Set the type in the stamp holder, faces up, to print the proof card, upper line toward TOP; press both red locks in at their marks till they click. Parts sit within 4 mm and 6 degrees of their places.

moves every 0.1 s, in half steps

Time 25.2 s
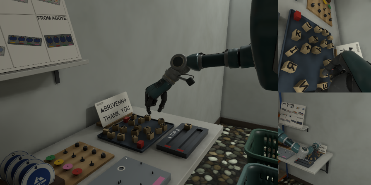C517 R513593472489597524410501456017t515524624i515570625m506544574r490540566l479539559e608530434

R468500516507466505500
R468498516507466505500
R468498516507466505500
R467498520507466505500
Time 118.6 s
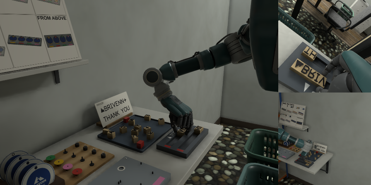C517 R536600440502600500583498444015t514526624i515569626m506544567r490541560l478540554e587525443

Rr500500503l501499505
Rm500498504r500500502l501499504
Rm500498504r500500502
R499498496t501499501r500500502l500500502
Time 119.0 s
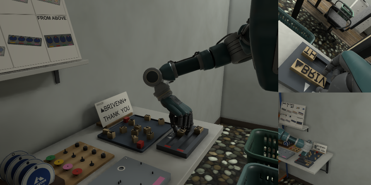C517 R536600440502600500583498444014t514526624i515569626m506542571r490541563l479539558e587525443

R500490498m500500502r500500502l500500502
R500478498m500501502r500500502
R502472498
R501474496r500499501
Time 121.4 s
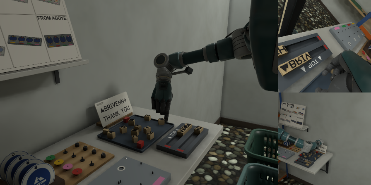C517 R525593455501600498482499402017t515524625i515569626m507543574r490540566l479539560e592522443

R489498516500534502500i500501500e511490502
R488498514500534500500e510494500
R488498514500534500500
R490498514502536500500
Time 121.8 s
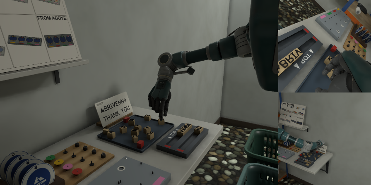C517 R522593459501600498458499409017t515524625i515570626m507543574r490540566l479539560e594521444

R490500514502536502500
R490498514500534502500
R490498514500534500500
R488498514500534500500
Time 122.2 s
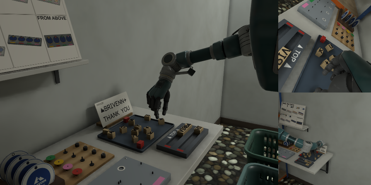C517 R519593463500600498433499426017t515524625i515570626m507543574r490540566l479539560e597519443

R488498514502534500500t500499500
R490498514502534500500
R490498514502534502500
R490498514500534502500
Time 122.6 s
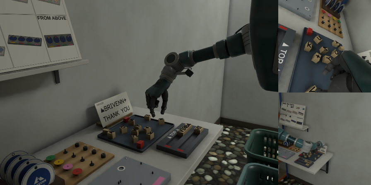C517 R517593467500600499416499445018t515523625i515570626m507543574r490540566l479539560e600518443

R490496514500534500500
R488496512500534500500
R488498512502534500500
R488498512502536500500
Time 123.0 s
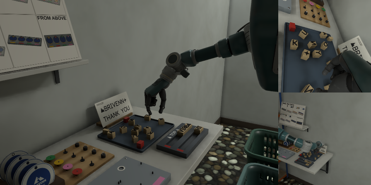C517 R514593471500600499405500469018t515523625i515570626m507543574r490540566l479539560e602516443

R488498512502536500500
R488498512500534500500
R488498512500534502500e501488504
R488500512502534502500
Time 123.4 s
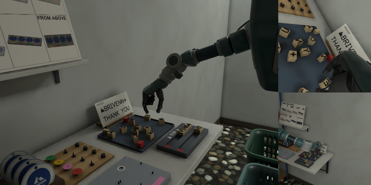C517 R512593473500600499400500491018t515523625i515570626m507543574r490540566l479539560e603514443

R490500512502534500500
R490500510500534498500
R490498512500536500500
R488498512500536500500
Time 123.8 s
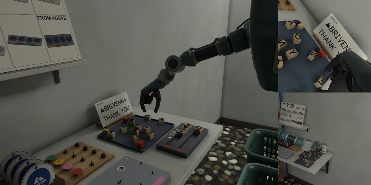C517 R509593477500600499402500521018t515523625i515570626m507543574r490540566l479539560e603513444

R488498512502534500500
R490498512502534500500
R493504509500528500500
R495512505500518500500
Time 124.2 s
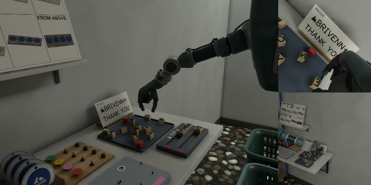C517 R507594480500600499409500542018t515523625i515570626m507543574r490540566l479539560e601514444

R498514500500510500500
hold
R502498498
hold
hold
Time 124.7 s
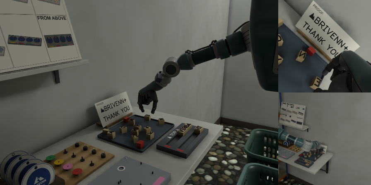C517 R507595480500600499410500544018t515523625i515570626m507543574r490540566l479539560e601516444

Re501512496
R499498496e504526489
R499500496e505536483
Re504542479
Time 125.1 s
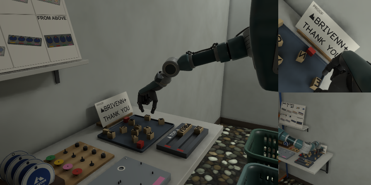C517 R507595481500600499410500544018t515523625i515570626m507543574r490540566l479539560e601520442

Re502544477
Re502548475
Re499552474
Re495554470
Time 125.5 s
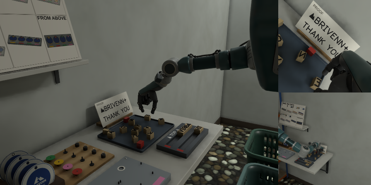C517 R507595481500600499410500544018t515523625i515570626m507543574r490540566l479539560e602530436

Re490554465
Re486556464
Re481558463
Re480548467
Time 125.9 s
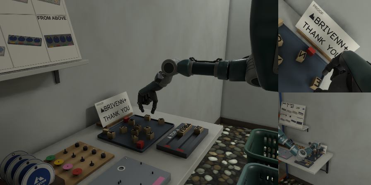C517 R507595480500600499410500544018t515523625i515570626m507543574r490540566l479539560e599542429

hold
R502498498
hold
hold
hold
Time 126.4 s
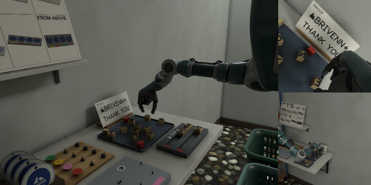C517 R507595481500600499410500544018t515523625i515570626m507543574r490540566l479539560e598545427

R500500498
R498504498
R498508498502500500500
R498510498
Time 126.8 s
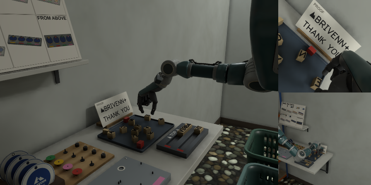C517 R507596481500600500410500544018t515523625i515570626m507543574r490540566l479539560e598545426

R498510498
R498508498
R498506498
R500506498
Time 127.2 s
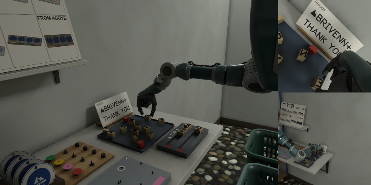C517 R506599481500600500410500544018t515523625i515570626m507543574r490540566l479539560e596546426

R500508498
R502508498
R500506498
R500504498
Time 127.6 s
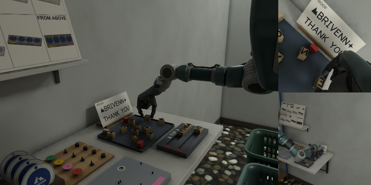C517 R506601481500600500410500544018t515523625i515570626m507543574r490540566l479539560e596547426

hold
hold
hold
Rt500505500i500495500
Rt500507500i500494500
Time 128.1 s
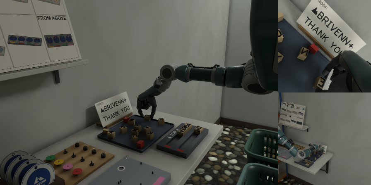C517 R506601481500600500410500544018t515523625i515570626m507543574r490540566l479539560e596547426

Ri500493500
Rt500506500i500493500
Rt500503499i500495499
Rt501508497i502492497m500500498r500501498l500500498
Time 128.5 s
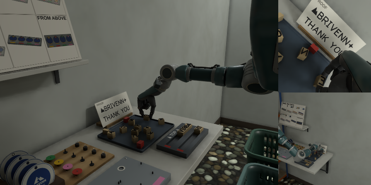C517 R506601481500600500410500544010t515529625i515564627m507543574r490540566l479539560e596547426

Rt501511496i502489496m500500497r500500497
Rm500500497l501500497
Rt501512497m500500497r500500497
Rm500500497r500500497l501501497
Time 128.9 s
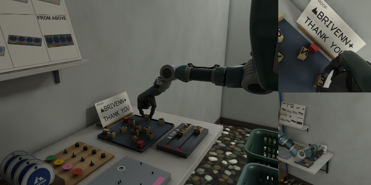C517 R506601481500600500410500544009t515529624i516563626m507543571r490540563l479539557e596547426

Rt501511498m500500497
R501496496m500500497r500501497l500500498
R501486496m500500497l500500498
R501476496
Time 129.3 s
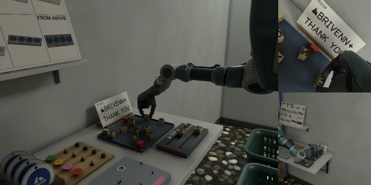C517 R506600481500600500410500544009t515529625i515563626m507544566r490541559l479540554e596547426

R500472498t501511497m500500497r500501498l500501498
R501472496
R505472491
R511476482500502500500m500501499r500501499l500501499
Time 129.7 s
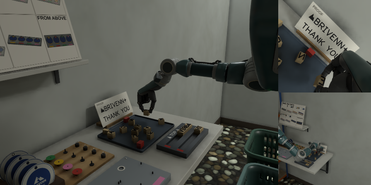C517 R506594480500600500410500544009t515529625i515563626m507544564r490542557l478541552e598545427

R522486466500504500500
R532494452502506502500
R537500443502506502500
R534500441500506500500
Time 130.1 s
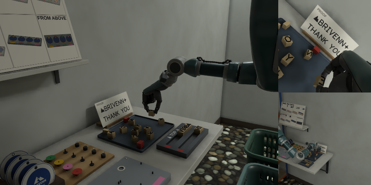C517 R512592472499600502412499548010t515529625i515563626m507545563r490542556l478542551e608545422

R532500442500506500500
R532500442500506500500e541510458
R532498442502506500500
R532498442502506500500
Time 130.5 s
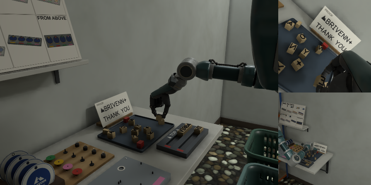C517 R519592459499600502414498552010t515529625i515563626m507545563r490542556l478542551e617546414

R533500444500506500500
R531500444500506500500
R533498444502506500500
R535498443502506500500
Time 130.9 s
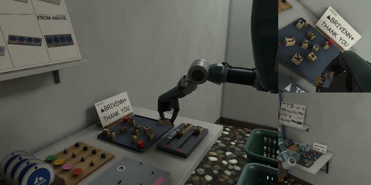C517 R526592448499600503417497556010t515529625i515563626m507545563r490542556l478542551e624548404

R535500443500506500500
R532502448500506500500
R525508459502504500500
R517516471
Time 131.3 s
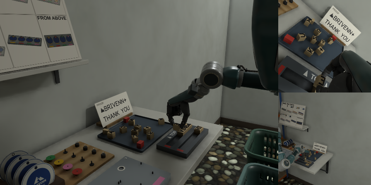C517 R533593437499600504419496559010t515529625i515563626m507545563r490542556l478542551e631548392

R507524484500502500500
R501526496
R498516500
hold
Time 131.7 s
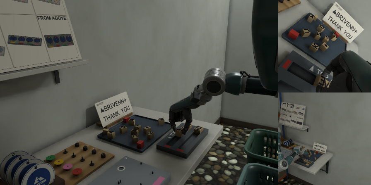C517 R534597436499600504420496560010t515529625i515563626m507545563r490542556l478542551e631549389

R500500498
hold
hold
hold
R498500498
hold
R498500498
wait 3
R498498500
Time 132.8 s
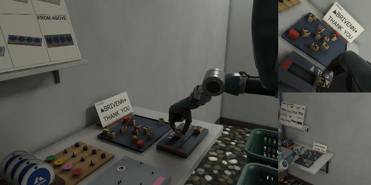C517 R534598436499600504420496560010t515529625i515563626m507545563r490542556l478542551e631549389

R498498502498498498500
R498502500
R498504498
R498504498
